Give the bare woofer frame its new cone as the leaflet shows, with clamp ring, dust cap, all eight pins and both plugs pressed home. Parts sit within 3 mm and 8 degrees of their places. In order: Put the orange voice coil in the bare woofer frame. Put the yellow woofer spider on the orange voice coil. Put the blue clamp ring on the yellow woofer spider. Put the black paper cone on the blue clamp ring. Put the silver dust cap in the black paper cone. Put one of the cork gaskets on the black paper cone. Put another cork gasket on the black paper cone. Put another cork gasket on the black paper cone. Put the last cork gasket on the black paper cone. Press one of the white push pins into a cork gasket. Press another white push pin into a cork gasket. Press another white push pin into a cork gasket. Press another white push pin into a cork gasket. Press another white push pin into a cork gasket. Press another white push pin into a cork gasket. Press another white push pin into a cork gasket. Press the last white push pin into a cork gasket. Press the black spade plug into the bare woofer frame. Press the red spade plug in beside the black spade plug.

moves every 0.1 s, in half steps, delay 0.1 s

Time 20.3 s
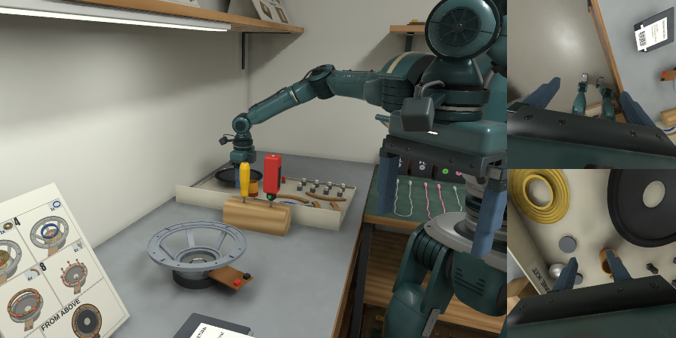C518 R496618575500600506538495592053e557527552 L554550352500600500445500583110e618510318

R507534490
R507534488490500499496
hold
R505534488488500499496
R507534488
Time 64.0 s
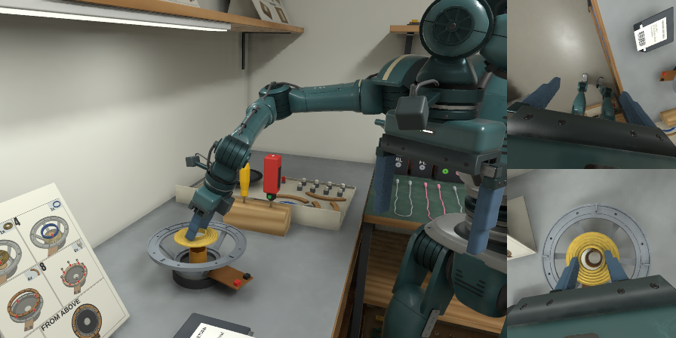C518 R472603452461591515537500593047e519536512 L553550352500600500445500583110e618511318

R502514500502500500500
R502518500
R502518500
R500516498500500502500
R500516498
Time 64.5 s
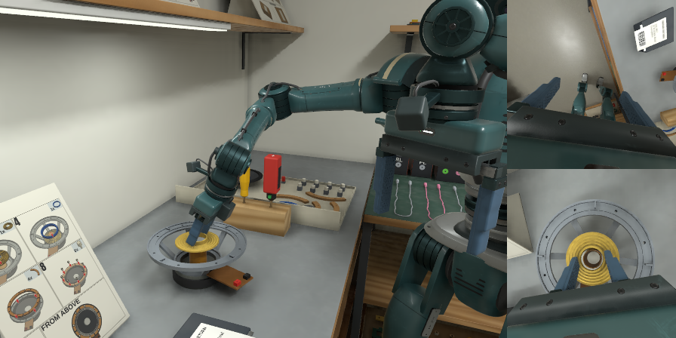C518 R472607452461591516537499593047e519536511 L553550352500600500445500583110e618511318

R502514500
R502510502
hold
R500502500
hold
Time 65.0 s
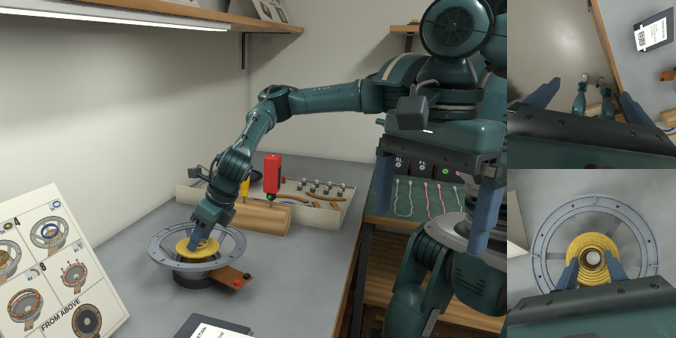C518 R472610452460590516537500593047e519538511 L553550352500600500445500583110e618511318

hold
hold
hold
R500500498
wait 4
R500502500
R500504500
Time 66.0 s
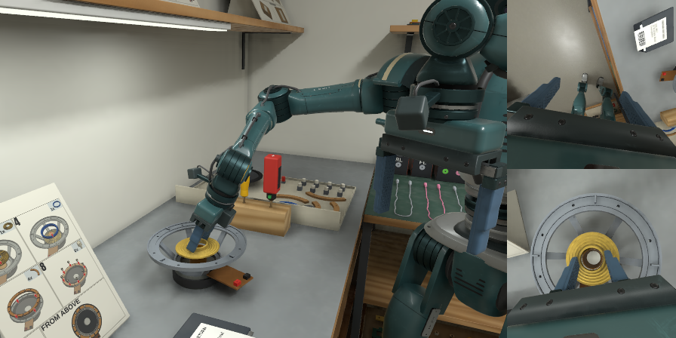C518 R472610452460590516537500593047e519538510 L553550352500600500445500583110e618511318

R500504500
R500504500
R500504500
R500504500
R500504500
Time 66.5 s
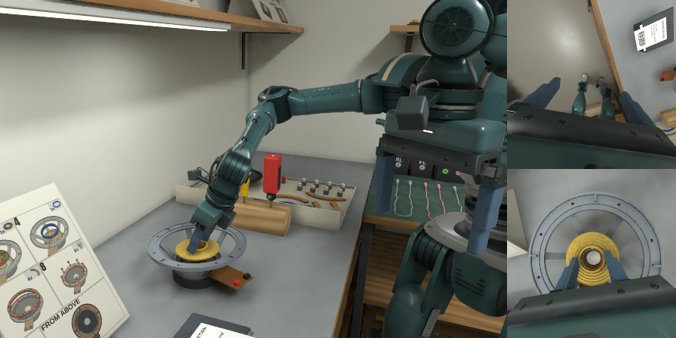C518 R472611452460590516537500593047e519538510 L553550352500600500445500583110e618511318

R502504500
R502504500
R500504500
R498506500
R500508500
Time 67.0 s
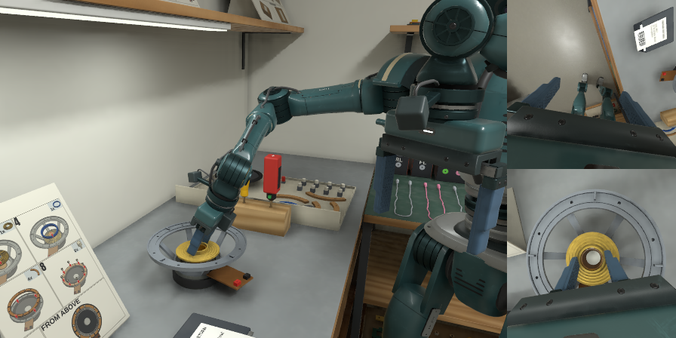C518 R473613452460590516537500593047e519539510 L553550352500600500445500583110e618511318

R502508500
R500506498
R500506498
R500506500
R500506500
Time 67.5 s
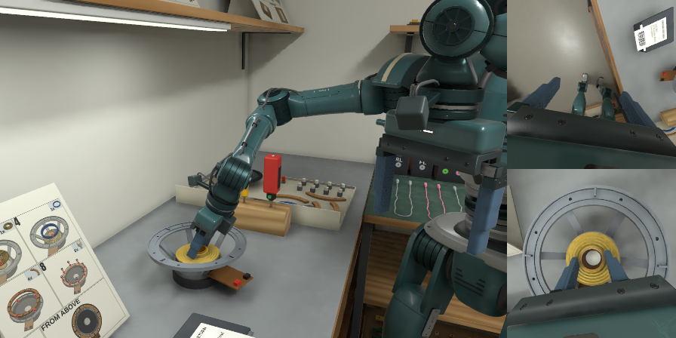C518 R473615452460590516537500593047e519539509 L553550352500600500445500583110e618511318

R500506500
R500506500
R500506500
R500506502
R500506502
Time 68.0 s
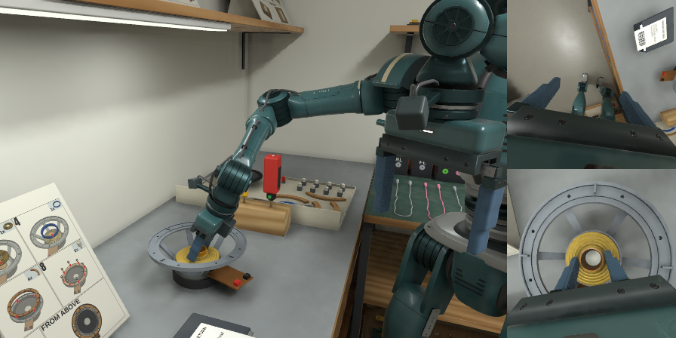C518 R473616452460590516537500593047e519540509 L553550352500600500445500583110e618511318

R500506502
R500504500
R500504500
R500504500
hold
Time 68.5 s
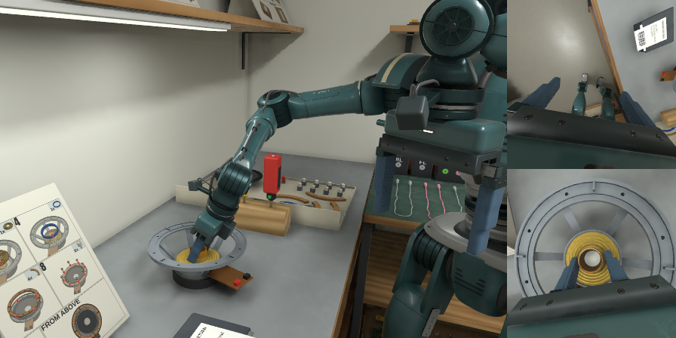C518 R473618452461590516537500593047e519541509 L553550352500600500445500583110e618511318

R500502500
R500504500
R500504500
R500500500
hold
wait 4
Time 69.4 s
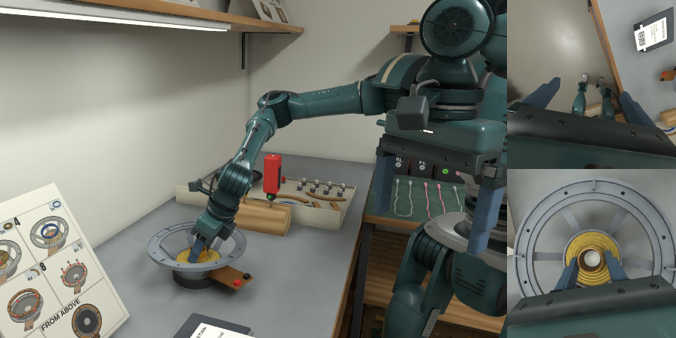C518 R473618452460590516537500593047e519541509 L553550352500600500445500583110e618511318

R500500500500500500517
hold
hold
hold
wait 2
R498488500500500500540
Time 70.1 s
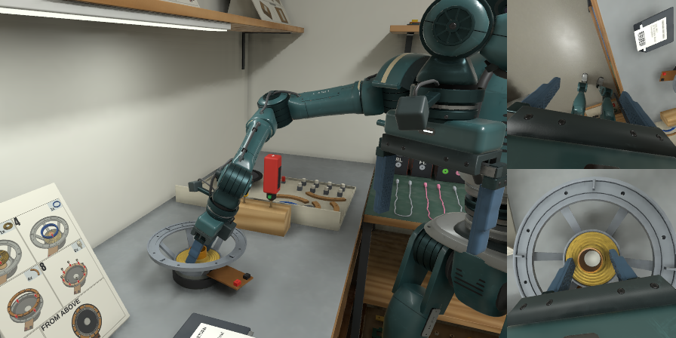C518 R473618452460590516537500593064e519541509 L553550352500600500445500583110e618511318

R498474500500500500540
R500456500500500500540
R500440502502500498540
R499426510500498496540
R499420524498496492532
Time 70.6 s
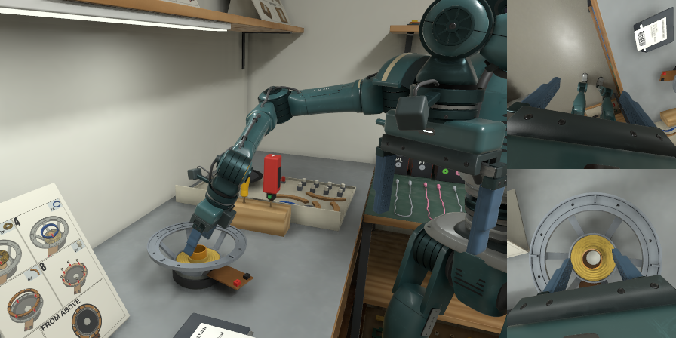C518 R472609452461591516537499593078e519538511 L553550352500600500445500583110e618511318

R495428548495496488500
R488442573495494486500
R485456587495494486500
R485464591495494486500
R485470593495492486500
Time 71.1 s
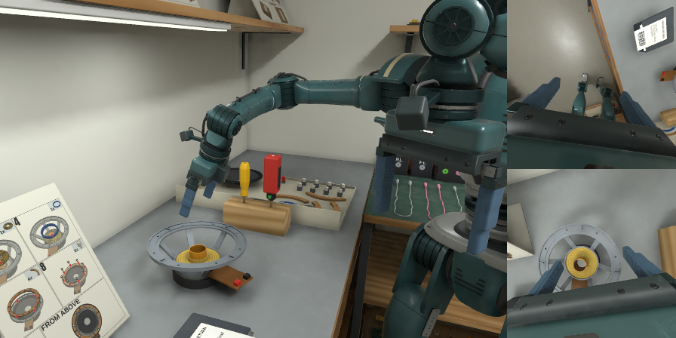C518 R470591467470595511532499595110e526530525 L553550352500600500445500583110e618511318

R485476595497490486500
R483482595497490488500
R485484595497490490500
R487484599499490490500
R492486603499488490500
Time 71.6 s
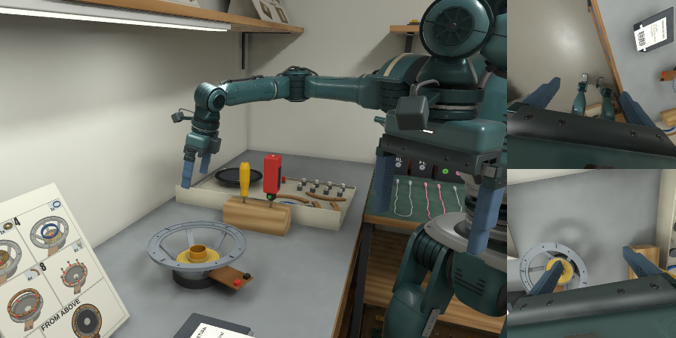C518 R466584493480598505524500597110e536527537 L553550352500600500445500583110e618511318

R500488600497488488500
R509490598499488488500
R523494595499488490500
R537496592499486490500
R549498589500482492500
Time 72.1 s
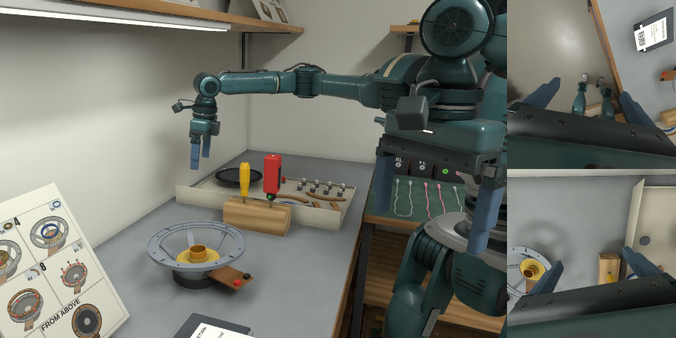C518 R467581521490600502512499599110e544525544 L553550352500600500445500583110e618511318

R553500585500480494500e554498533 Le500500500
R555504585502480494500
R557508583502482494500
R559510583502480494500
R562512579500478494500
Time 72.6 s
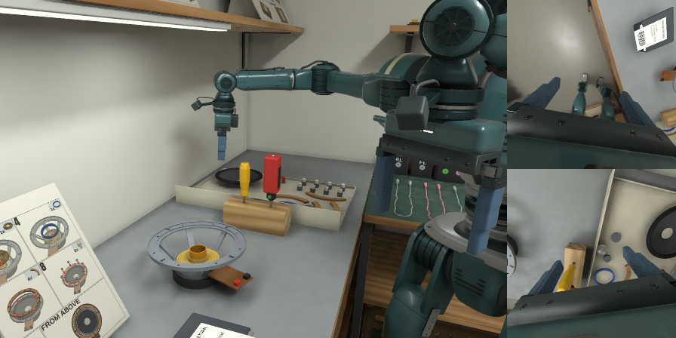C518 R482582545497600501494499600110e559524552 L553550352500600500445500583110e618511318

R572516564500478494500e563500521
R581520548500478498500
R588530525500482498500
R591538507502484498500
R588544491502486500500
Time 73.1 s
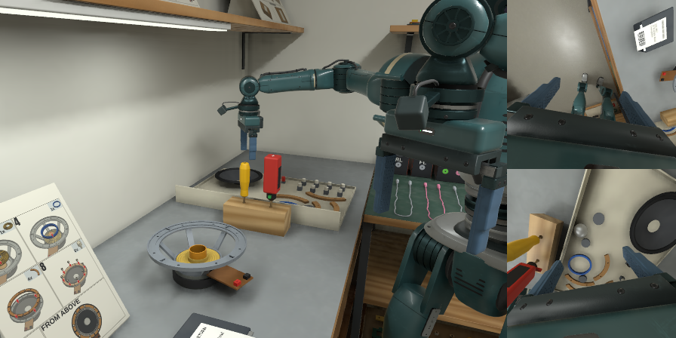C518 R503587560500600500474500597110e577523558 L553550352500600500445500583110e618511318

R587548479500488500500e578500504
R579556472498490500500
R566566468498492500500
R552568469500496498500
R538564470e512512499
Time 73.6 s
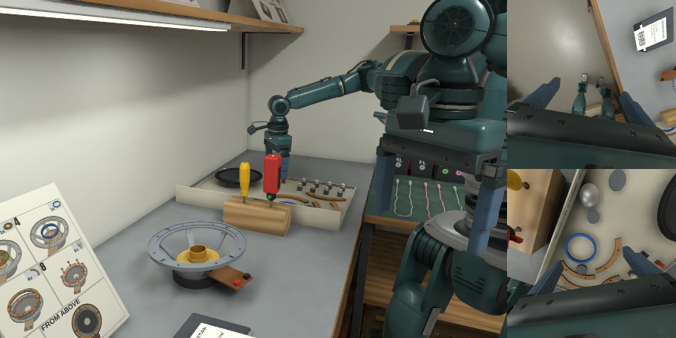C518 R525602554499600501464499593110e596522559 L553550352500600500445500583110e618510318

R527554474
R517540479
R509524485
R506512492
R502504496
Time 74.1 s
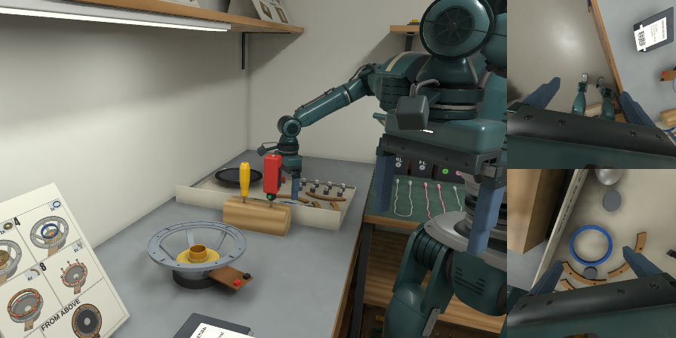C518 R532615548500600501463499593110e597524559 L553550352500600500445500583110e618510318

R500502500
hold
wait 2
R500502500
R500506500
R500510500
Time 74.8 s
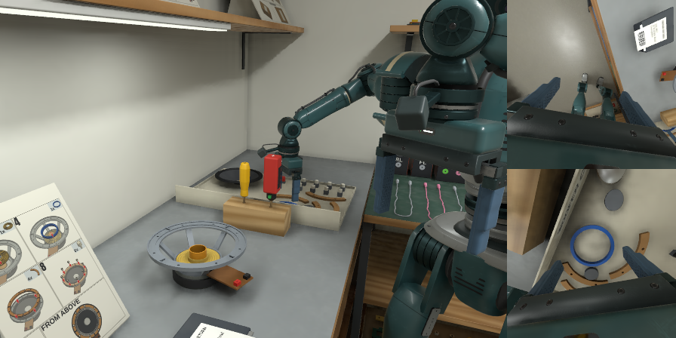C518 R532616548500600501463499593110e597524559 L553550352500600500445500583110e618511318

R500510502
R500510502
R500510500
R500510500
R500510500
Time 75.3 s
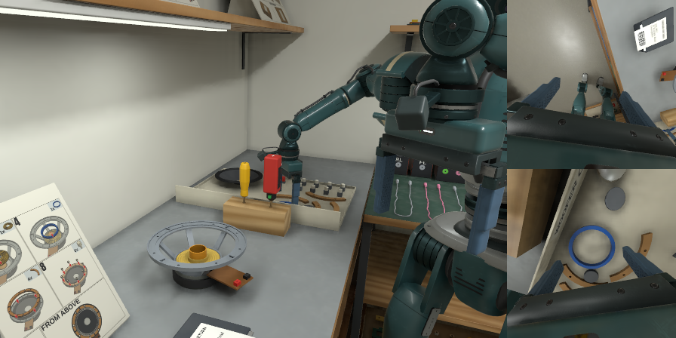C518 R532619548500600501463500593110e595525559 L553550352500600500445500583110e618511318

R500510502
R500512502
R500512500
R500510500
R500510500
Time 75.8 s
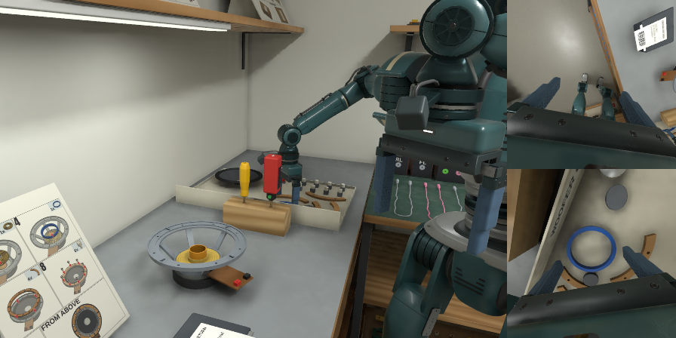C518 R532622548500600501463499593110e594526559 L553550352500600500445500583110e618511318

R500512502e500510500
R500510502
R502508502
R502506500
hold
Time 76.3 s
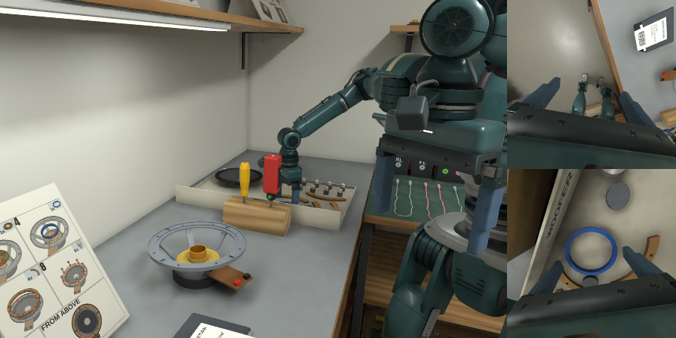C518 R532625548500600501463500593110e594527559 L553550352500600500445500583110e618511318

hold
hold
R500502500
R500504498498498500500
R498506498
hold
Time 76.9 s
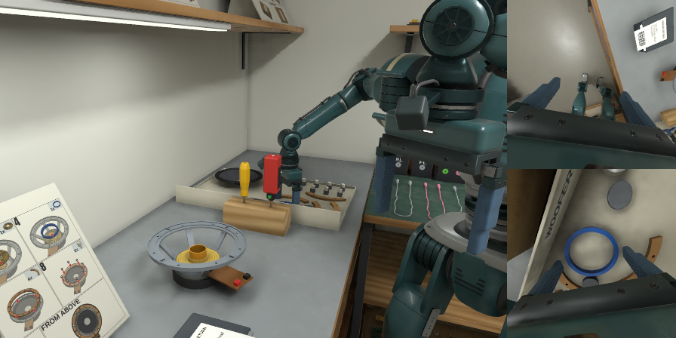C518 R532626548500600500463500593110e593528559 L553550352500600500445500583110e618511318

R500504498
R500506498
R500508500
R502506500
R502506500
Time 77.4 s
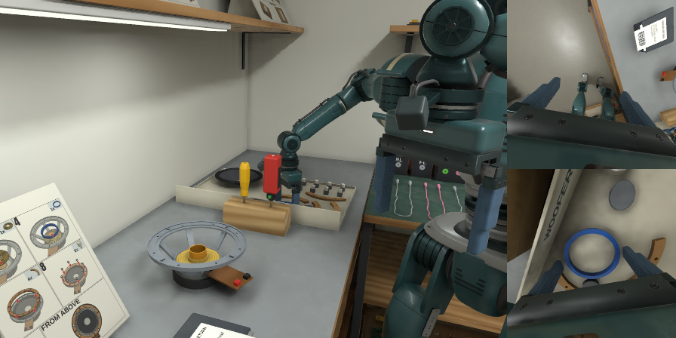C518 R532628548500600500463500593110e592528559 L553550352500600500445500583110e618511318

R500506500
R498506500
R500506500
hold
R502504500
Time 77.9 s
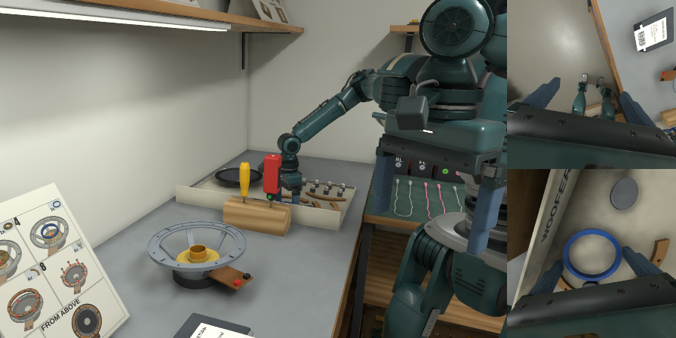C518 R532629548500600500463500593110e591529559 L553550352500600500445500583110e618511318

R500504500
hold
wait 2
R500498502
R498496504
hold
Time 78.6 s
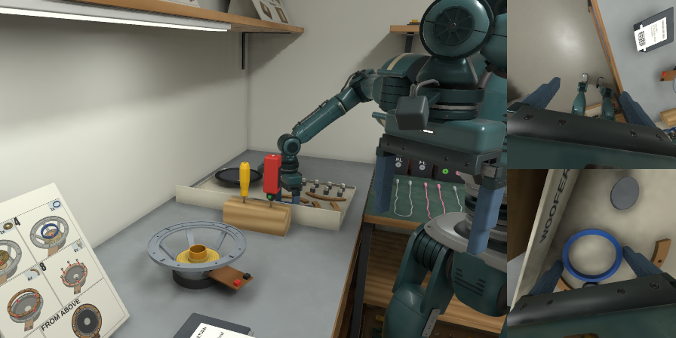C518 R532629548500600500462500593110e591529559 L553550352500600500445500583110e618511318

R500500500
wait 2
R500500500500500500460
R500500500500500500460
R500500500500500500460
R500500500500500500460
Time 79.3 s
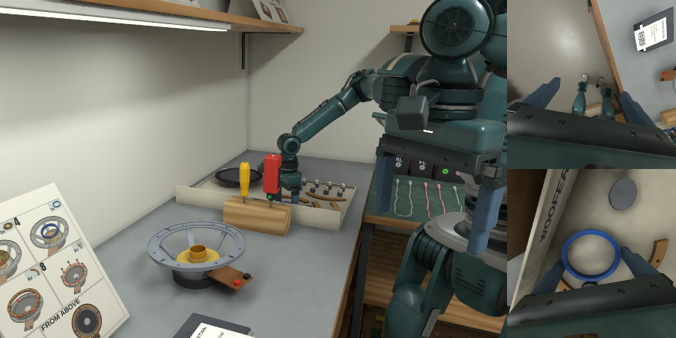C518 R532629548500600500463500593099e591529559 L553550352500600500445500583110e618511318

R500500500500500500490
R500500500500500500490
R500500500500500500490
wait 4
R500488500
R500474500
R500456500e522488501
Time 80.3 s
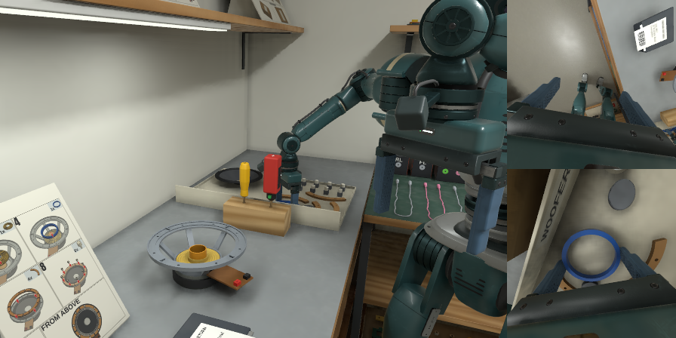C518 R532627548500600500463500593098e592528559 L553550352500600500445500583110e618511318

R498442502
R497428518
R494420534e526478497
R478422539500504500500
R458428536500506500500
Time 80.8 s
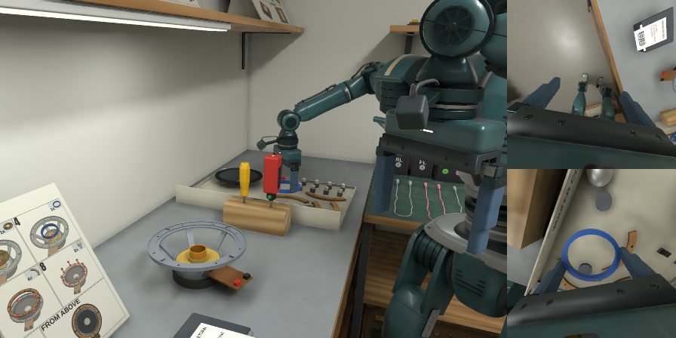C518 R531609553500600500463500593098e599523558 L553550352500600500445500583110e618511318

R438438529500508500500
R421446526500510500500
R413456521502510500500e428510502
R411462515502510500500
R408462509502510500500
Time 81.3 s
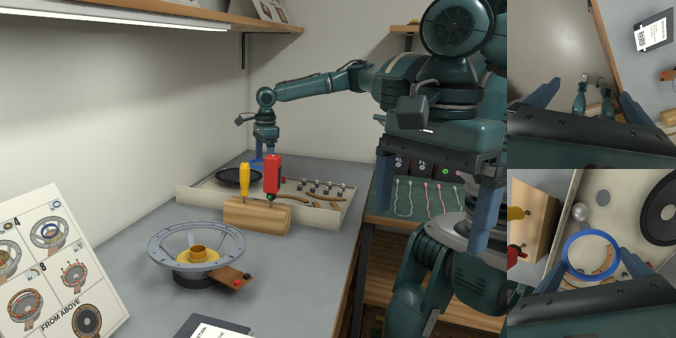C518 R511593560500600500471500596098e587522559 L553550352500600500445500583110e618511318

R410464499500510500500
R417468479500512502500
R425474456502514502500
R433478440502512500500
R436482429500510500500e439512475
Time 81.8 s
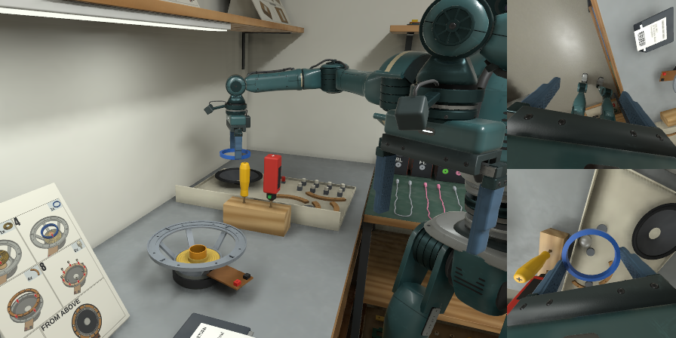C518 R489585554500600500482500598098e565523555 L553550352500600500445500583110e618510318

R440486423500510500500
R442488423500510500500
R441490419500510502500
R445494417500510502500
R455500414500508500500
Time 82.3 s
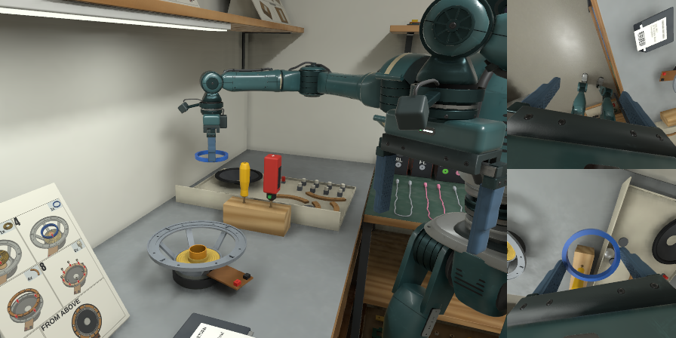C518 R472581533500600500492500600098e548525546 L553550352500600500445500583110e618511318

R467506412500508500500
R483510407500508502500
R495512404500506500500
R503514404500506500500
R509514403498506500500
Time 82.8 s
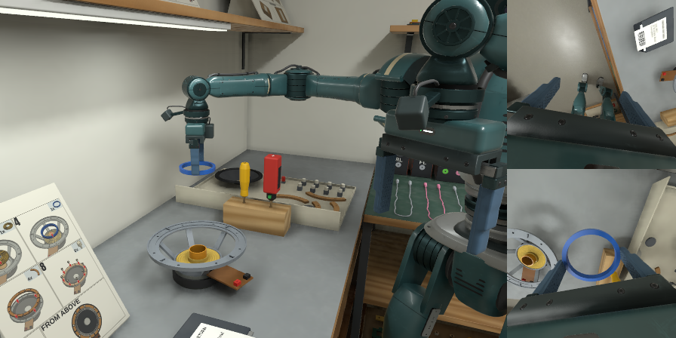C518 R466583507500600501499499600098e536527537 L553550352500600500445500583110e618511318

R513514403498506500500
R513516403500506500500e472500469
R511518405500506500500
R509518403498506500500
R511520405498506500500
